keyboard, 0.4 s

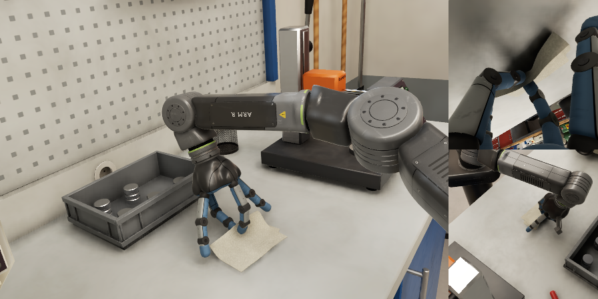R -14 447 667, 32 90 -30, 66 -44 -61, 0, tips 0 -7 144, 96 0 143, 0 10 144, -90 0 145. Camera 474, -3 38 92, 100 9 0

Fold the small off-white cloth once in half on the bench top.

> z20 thumb 0 -16 5 index 13 0 -10 middle 0 16 6 ring -19 0 -13
